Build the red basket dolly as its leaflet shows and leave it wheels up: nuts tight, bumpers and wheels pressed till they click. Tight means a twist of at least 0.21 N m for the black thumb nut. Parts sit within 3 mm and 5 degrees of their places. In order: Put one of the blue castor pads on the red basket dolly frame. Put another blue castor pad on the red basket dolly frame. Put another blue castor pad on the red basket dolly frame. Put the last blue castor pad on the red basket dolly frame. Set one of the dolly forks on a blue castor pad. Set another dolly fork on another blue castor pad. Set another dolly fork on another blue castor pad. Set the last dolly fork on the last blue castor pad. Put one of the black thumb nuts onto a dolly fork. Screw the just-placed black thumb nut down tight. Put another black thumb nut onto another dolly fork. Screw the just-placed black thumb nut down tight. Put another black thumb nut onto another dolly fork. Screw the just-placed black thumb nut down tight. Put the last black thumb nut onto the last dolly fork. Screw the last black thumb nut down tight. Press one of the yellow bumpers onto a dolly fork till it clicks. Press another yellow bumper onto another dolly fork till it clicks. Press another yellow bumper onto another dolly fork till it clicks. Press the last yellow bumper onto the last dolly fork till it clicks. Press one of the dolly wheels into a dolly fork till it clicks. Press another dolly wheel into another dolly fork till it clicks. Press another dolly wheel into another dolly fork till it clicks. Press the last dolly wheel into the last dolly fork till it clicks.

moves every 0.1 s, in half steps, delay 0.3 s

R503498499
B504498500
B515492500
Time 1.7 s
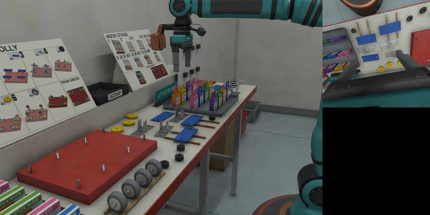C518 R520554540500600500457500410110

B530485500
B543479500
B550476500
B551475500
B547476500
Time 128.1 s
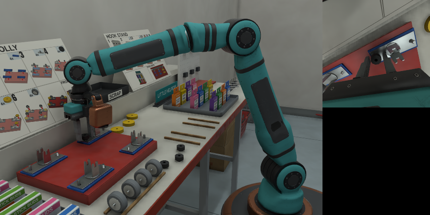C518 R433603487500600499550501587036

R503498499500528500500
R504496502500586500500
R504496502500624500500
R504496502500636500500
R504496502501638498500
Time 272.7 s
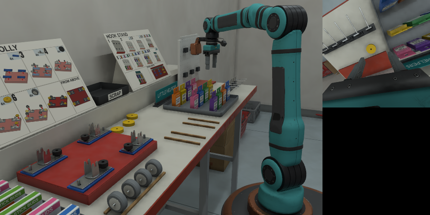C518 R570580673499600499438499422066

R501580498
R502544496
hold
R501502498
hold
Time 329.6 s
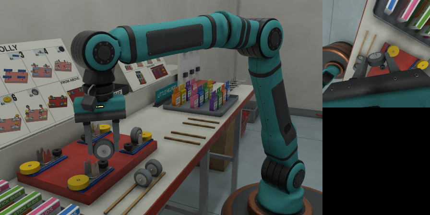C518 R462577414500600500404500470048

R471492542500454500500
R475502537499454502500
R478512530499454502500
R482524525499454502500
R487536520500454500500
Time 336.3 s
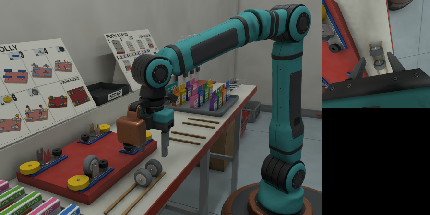C518 R492597442499600500589501454062

R502500501
R504514502499502497500
R504532500499504497500
R504548500
R503552499
R502544501
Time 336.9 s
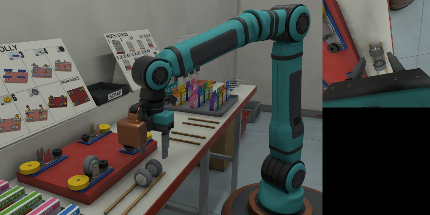C518 R492600442500600500588500453062

R502532501
hold
R504506502
hold
R502498501500500500474
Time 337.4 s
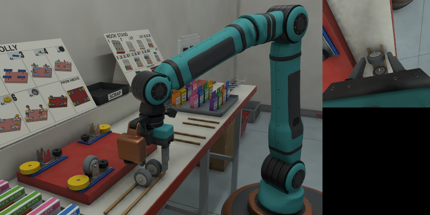C518 R492609442501600500588499453062

hold
hold
hold
hold
hold
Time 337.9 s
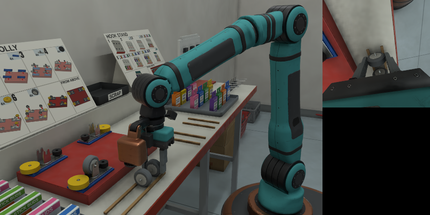C518 R492609442501600500588499453048

R502472501499496502500
R501444503499490502500
R496416509499476502500
R491410516500466500500
R485422520501466498500
R484442517501474498500
R490468513500484500500
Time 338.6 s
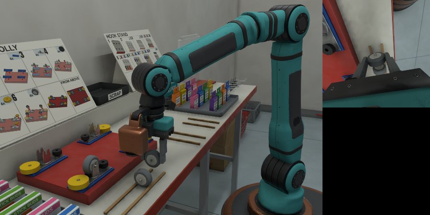C518 R491598443500600499593500463048

hold
hold
hold
hold
R494484508500492500500
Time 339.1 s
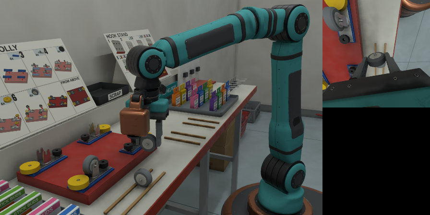C518 R489591446500600500597500475048

R485470520500484500500
R469456535500472500500
R458450547500464500500
R446452559500458500500
R438454567502456501500
R432460575502456501500
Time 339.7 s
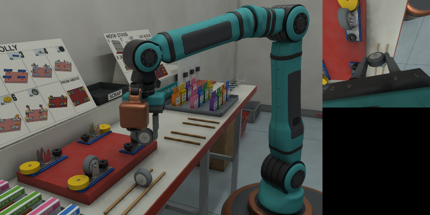C518 R483584452501600499600499493048

R428466580502456501500
R424470583500456500500
R424474584500456500500
R424472584502456501500
R424474584502456501500
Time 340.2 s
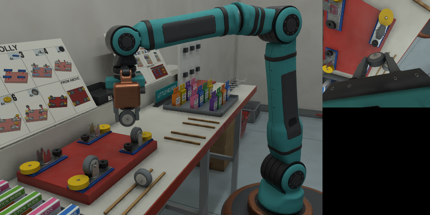C518 R469577466501600499597499523048

R425478581502456501500
R429486578502456501500
R436496572502456501500
R441506564502456501500
R449520556499456502500
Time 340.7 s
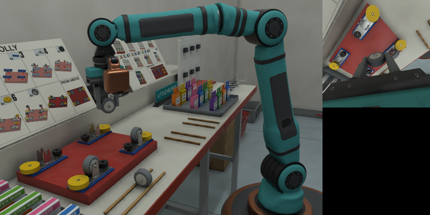C518 R452573484501600500584499554048

R457532549499456502500
R468548538500456500500
R476558529502458501500
R486560518502466501500
R493548510500476500500
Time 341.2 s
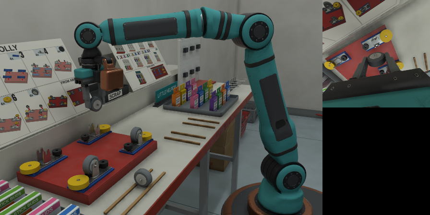C518 R441578496501600500562500579048

R500528504500486500500
hold
hold
hold
R502498501499502502500
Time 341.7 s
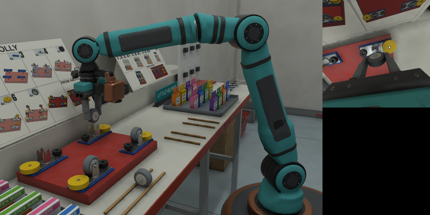C518 R439588498501600501546499589048

R502500501498502504500
R502510501
R504520502
R502532501
R502538501
R502536501
